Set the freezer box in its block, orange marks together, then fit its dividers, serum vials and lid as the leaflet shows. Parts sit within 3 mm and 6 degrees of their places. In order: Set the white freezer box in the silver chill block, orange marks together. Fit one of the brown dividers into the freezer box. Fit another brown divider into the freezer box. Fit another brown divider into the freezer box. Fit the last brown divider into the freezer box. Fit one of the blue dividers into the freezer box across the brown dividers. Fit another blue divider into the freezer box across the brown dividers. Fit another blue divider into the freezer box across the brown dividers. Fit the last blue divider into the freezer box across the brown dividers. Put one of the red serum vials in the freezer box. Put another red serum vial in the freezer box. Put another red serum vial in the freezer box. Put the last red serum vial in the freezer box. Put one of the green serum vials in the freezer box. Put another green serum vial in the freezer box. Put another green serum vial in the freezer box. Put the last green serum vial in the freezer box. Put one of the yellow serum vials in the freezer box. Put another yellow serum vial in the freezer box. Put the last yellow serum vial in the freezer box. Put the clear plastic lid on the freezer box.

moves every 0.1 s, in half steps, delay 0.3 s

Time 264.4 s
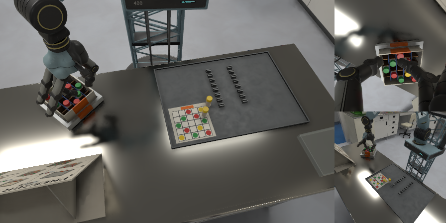C559 R430651359498600498427497432031t500472675i530623658m500527678r470621660e485502422

R632502488502518498500i500503497
R630502492502520498500
R629502494500520498500
R628502488500518498500e568508520
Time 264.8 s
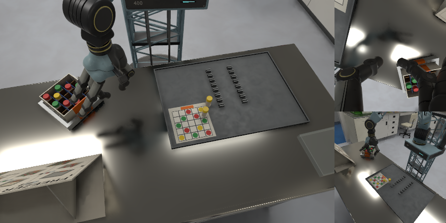C559 R458650355499600499418498443031t500472675i530622660m500527678r470621660e500500427

R629504484502518498500e571514515
R631504484502520498500
R625502487500520498500
R624500489500518498500
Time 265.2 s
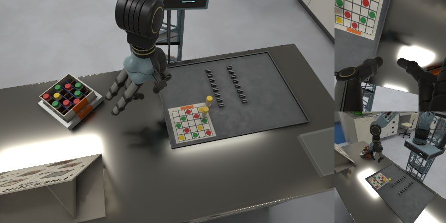C559 R486651354499600499410499456031t500472675i530622659m500527678r470621660e514501432

R622502489500518498500
R603508488500516498500
R577516490500512498500
R550522494500506498500
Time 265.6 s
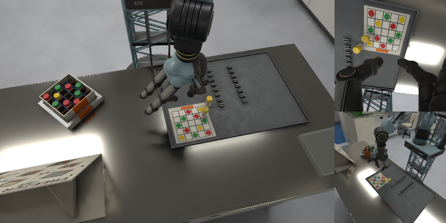C559 R513651351499600500405499470031t500472675i530622659m500527678r470621660e528505436

R532524499500504498500
R516520500
R506516499
R500510498
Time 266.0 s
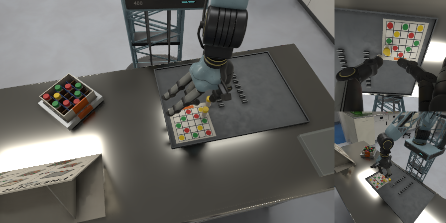C559 R528655349500600500403500477031t500472675i530622659m500527678r470621660e537509436

R498504500500500500500
hold
hold
R502516498e511512492
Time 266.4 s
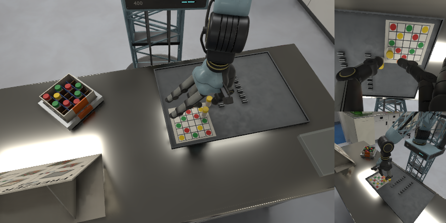C559 R530658349500600500402500478031t500472675i530622659m500527678r470621660e539511435

R503534495
R505540495
R502534498
R500524502
R498518502
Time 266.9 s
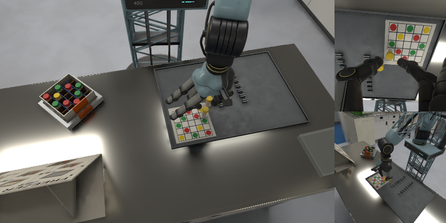C559 R530662349500600500402500478031t500472675i530622659m500527678r470621660e541513433

R498510502
Rt500501500i500503498m500499500r500503497
R500500500t500504500m500496500
Rt500508500m500492500
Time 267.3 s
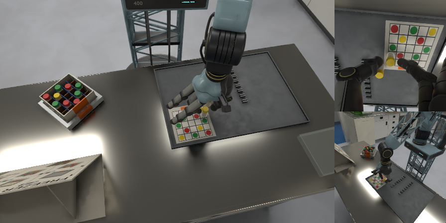C559 R530667349500600500402500478031t500472675i530622659m500527678r470621660e542516430

Rt500504500m500496500
Rt500504500m500496500
Rt500501500m500499500
Rt500509497i500497503m500486495r500502498
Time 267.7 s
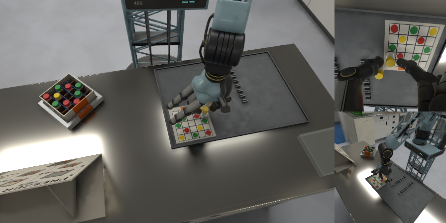C559 R530668349500600500402500478025t500475675i530624657m500523678r470621661e542516429

Rt500518493i500493506m500471487r500499501
R500496500t500526488i500493506m500462479r500495504
R500476498t500524489i500492506m500465481r500493505
R498450498500502500500i500492506m500465482r500492506
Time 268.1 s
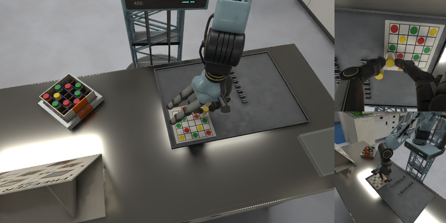C559 R530668349500600500402500478016t500479675i530624658m500518677r470620661e542516429

R478422499500506500500t500522490i500492506m500466483r500492505
R451410497500510500500t500521491i500492505m500467484r500492505
R413434497500518500500i500492505m500468484e464470518
R384472498500524502500i500492505r500493504
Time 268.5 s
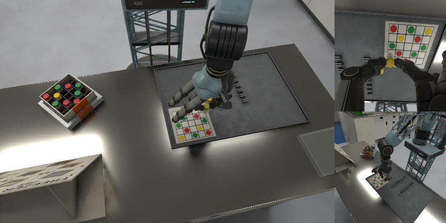C559 R530661349500600500402500479014t500480674i530614666m500517677r470612667e541514432

R370494498502526502500t500520492i500492505m500469485r500494503
R364494499502528502500i500492504r500494503
R363496503500528502500
R367500504500528502500t500519492m500470486r500496502
